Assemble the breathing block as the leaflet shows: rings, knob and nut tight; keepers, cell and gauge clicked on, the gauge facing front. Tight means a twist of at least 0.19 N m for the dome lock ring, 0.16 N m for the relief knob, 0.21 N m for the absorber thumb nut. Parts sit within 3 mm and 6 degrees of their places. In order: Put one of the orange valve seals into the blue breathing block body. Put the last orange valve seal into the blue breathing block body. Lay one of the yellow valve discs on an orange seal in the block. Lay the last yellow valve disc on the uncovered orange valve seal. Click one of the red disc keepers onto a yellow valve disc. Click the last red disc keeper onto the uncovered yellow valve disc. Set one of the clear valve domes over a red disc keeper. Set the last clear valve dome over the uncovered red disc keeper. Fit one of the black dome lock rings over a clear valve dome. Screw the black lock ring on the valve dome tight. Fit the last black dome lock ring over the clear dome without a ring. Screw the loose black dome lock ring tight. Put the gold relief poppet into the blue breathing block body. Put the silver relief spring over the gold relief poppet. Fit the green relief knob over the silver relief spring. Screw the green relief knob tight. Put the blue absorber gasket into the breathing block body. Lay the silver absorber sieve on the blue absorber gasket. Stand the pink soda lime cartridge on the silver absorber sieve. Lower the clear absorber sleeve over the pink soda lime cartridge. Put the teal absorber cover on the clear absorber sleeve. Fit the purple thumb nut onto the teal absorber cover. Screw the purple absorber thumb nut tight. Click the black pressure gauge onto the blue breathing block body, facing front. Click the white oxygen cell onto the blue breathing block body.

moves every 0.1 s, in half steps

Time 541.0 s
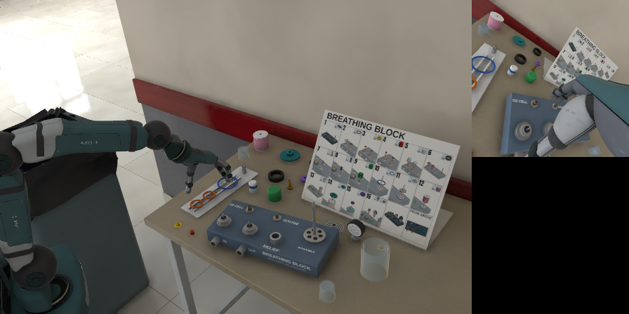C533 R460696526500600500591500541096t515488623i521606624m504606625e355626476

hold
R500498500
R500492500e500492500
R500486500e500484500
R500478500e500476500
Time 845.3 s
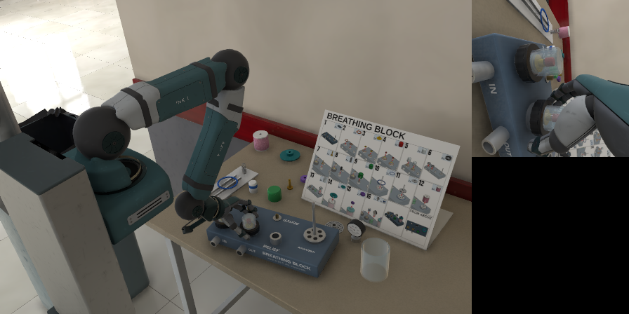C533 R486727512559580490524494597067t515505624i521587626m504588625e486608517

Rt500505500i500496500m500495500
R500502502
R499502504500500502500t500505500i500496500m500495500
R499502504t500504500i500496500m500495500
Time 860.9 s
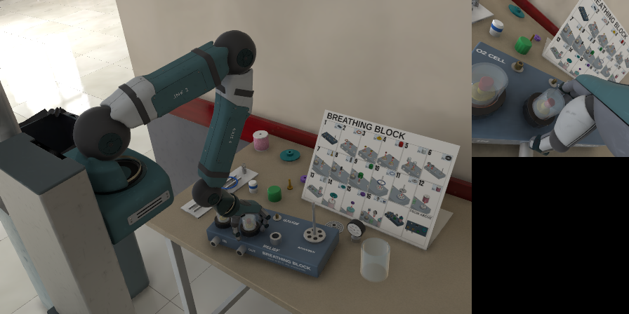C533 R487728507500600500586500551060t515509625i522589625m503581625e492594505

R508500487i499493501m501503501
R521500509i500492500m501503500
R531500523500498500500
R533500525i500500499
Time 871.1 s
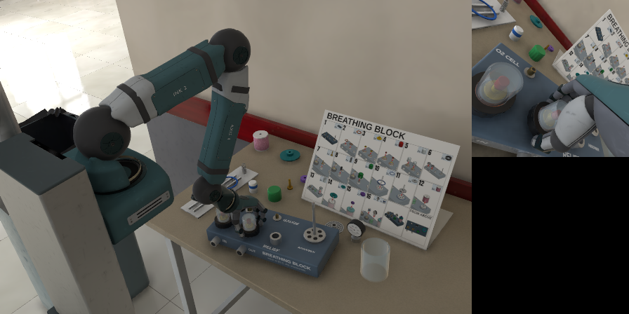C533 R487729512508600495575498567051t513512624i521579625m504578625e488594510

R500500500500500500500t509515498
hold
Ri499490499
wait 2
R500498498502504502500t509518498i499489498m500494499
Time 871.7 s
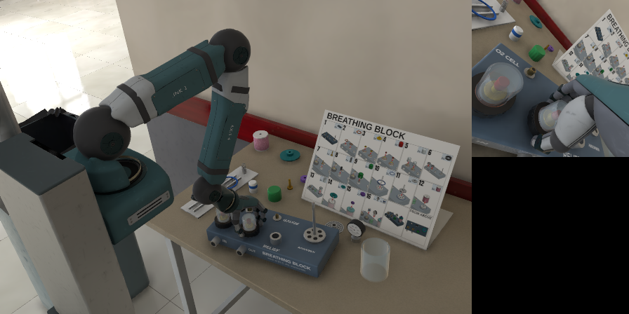C533 R487729512508600495574498567051t513512624i521579625m504577625e488594511

R503500496502508502500t509519498i499488498
R503500496503510505500
R503500496505512505500t510519498
R503500496505512505500
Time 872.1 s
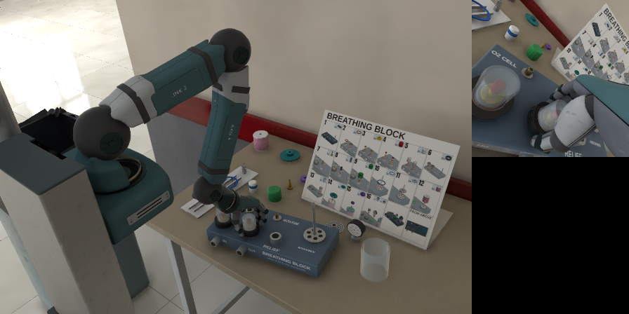C533 R487729512505600497578498563051t513512624i521578625m503577625e489594510

R503500496505512505500
R503500496507514505500
R503500496507514505500
R501500496505512505500t510518498i499489499
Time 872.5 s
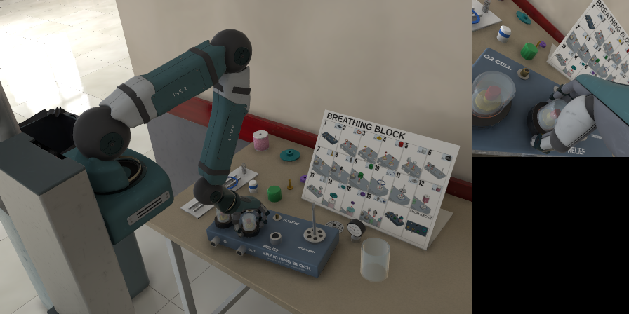C533 R487729512501600501583498556051t514512624i521578625m503577625e489594509

R501500496503508505500
R501500496502506502500
Rt505517498
Rt504516498
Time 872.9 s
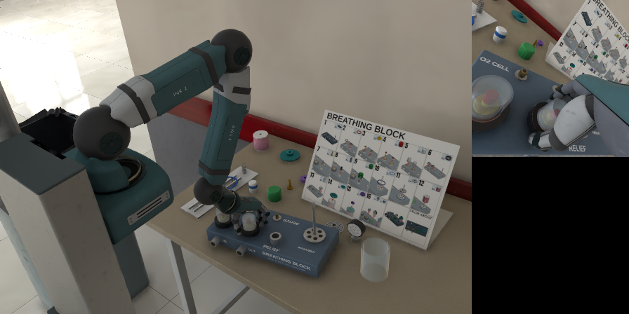C533 R487729512500600503584499553050t518513625i521579626m503577625e489594509

hold
Rt503511499i499492499m500496500
Rt501504500i500497500m500499500
Rt500499500i500501500m500501500
Rt500497500i500503500m500503500
Rt500495500i500505500m500505500
Rt499491500i499509500m500510500
Rt499495499i499508499m501508500
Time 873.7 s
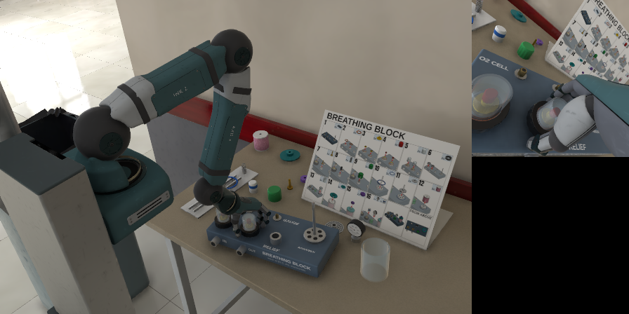C533 R487729512500600503585499553065t517506625i521587626m503586625e490594509

Rt498498499i500504499
hold
R502494500t499500500
R500486500m500501500
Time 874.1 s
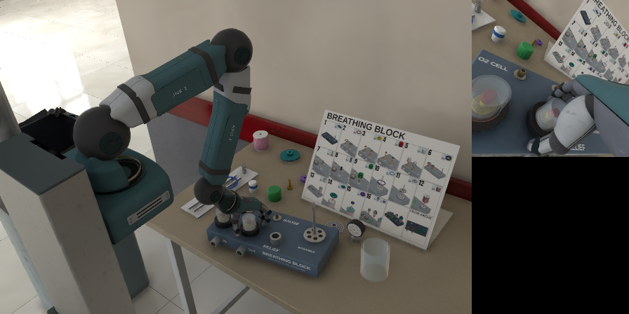C533 R487728512500600503585499553068t515505624i521589625m504588625e490593509

R500474502498496498500
R500462502494490497500t500498500i500502500m500502500
R503446505491486495500
R508436511491480493500t500497500i500503500m500503500
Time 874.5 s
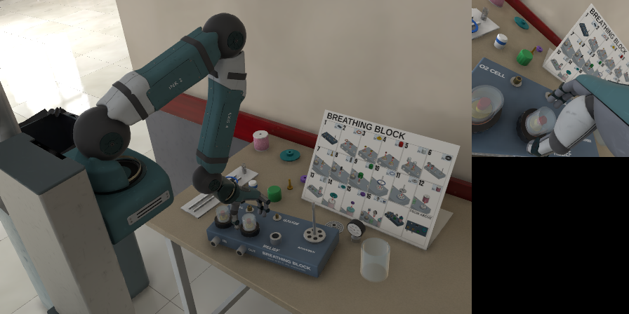C533 R487721512502600499581499558071t515504624i521590625m504590625e487584508

R520444529489476490500
R531462547491476491500t500497500i500503500m500503500
R537480562493476493500
R538492569493476493500t500497500i500503500m500503500
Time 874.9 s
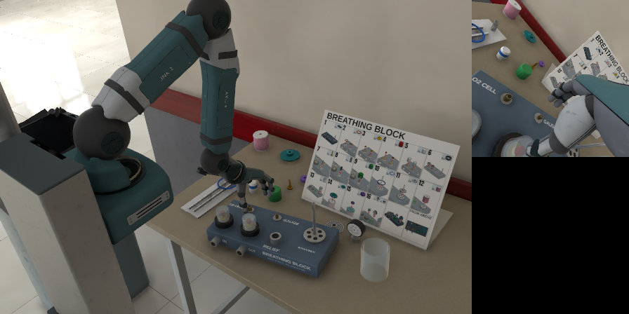C533 R493712521510599494570498571077t515501624i521593625m504593625e480572508

R538498571493478493500
R538500571495480493500t500496500i500504500m500504500
R536504570495482493500
R534508570495482495500t500496500i500504500m500504500
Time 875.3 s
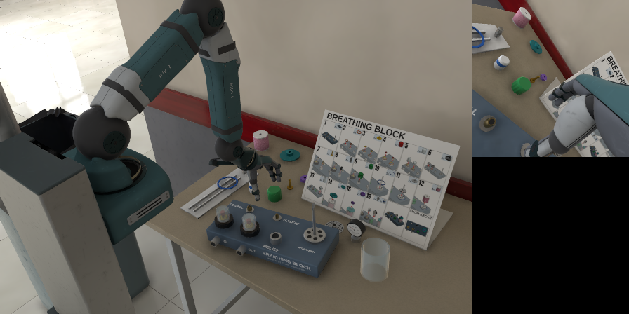C533 R501712536516598491558498582085t515497624i521597625m504597625e476572512

R532514570497484495500
R532520570499488496500t500496500i500504500m500504500
R532526568498490498500
R530528565498490498500t500496500i500503500m500504500
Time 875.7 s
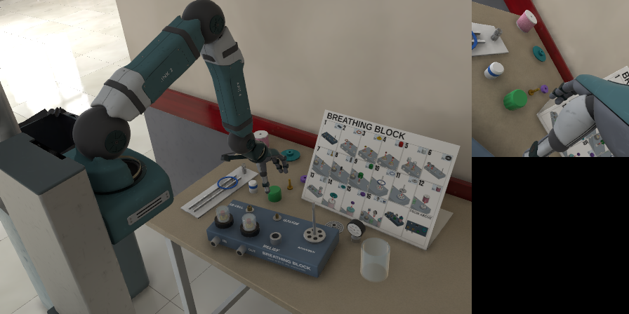C533 R509717552519598490548499587094t515492624i521602625m504601625e476578517

R528530565498490498500i500502500m500503500
R530530565498492498500t500496499i500503499m500504500
R530530567500492498500m500503500
R530530565500492498500i500502499m500503500
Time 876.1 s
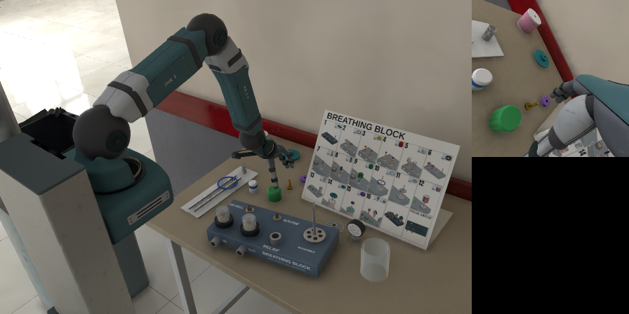C533 R516724567521597490543500590096t515488623i522605624m504605625e476587522

R528530557500494498500
R523526546500496500500
R517520535
R512514524500498500500
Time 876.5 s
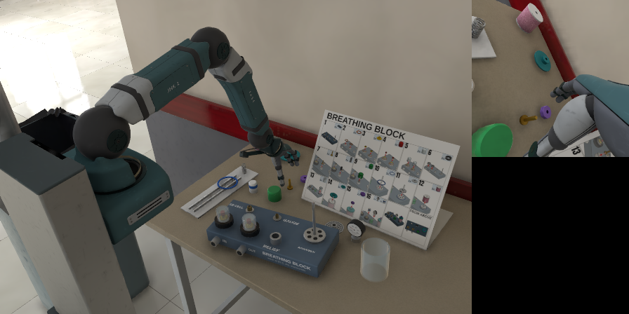C533 R520729576522597490541500591096t515488623i522606624m504607625e476596525

R506506513
R501502504
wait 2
Ri499500500m500499500
Ri498500500m500485500
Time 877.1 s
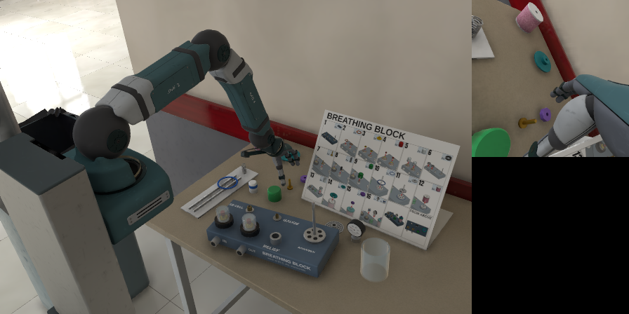C533 R521729577522597490540500592096t515488623i521606624m504606625e476598526

Ri496500500m501453485
Ri495500500m501444465
Ri496500500m502456453
Rm501480463
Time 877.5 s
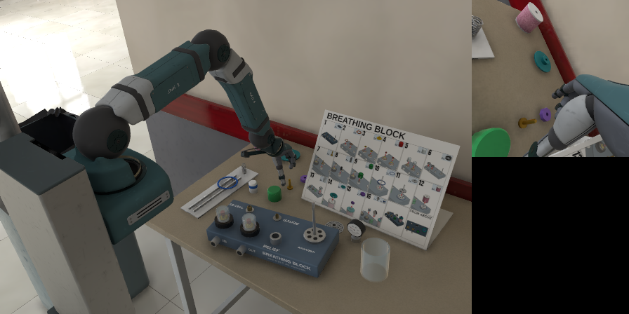C533 R521729577522597490540500592075t515488623i517606624m505549594e476598526

Rm501494481
hold
hold
R500502500t500512502i499489502
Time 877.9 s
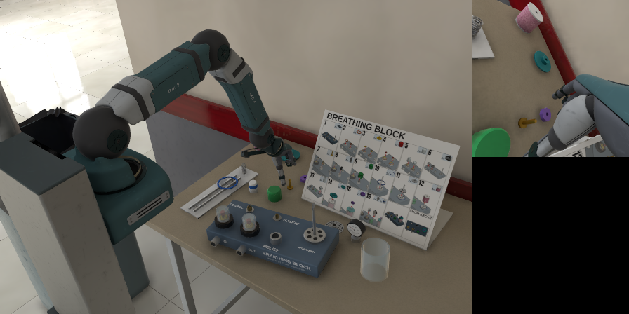C533 R521729577522597490540500592071t515488623i516606624m506543575e476598526

R498504502
R498508502t500513501i500488501
R498510502t500510500i500489500
R498516500t500509500i500490500
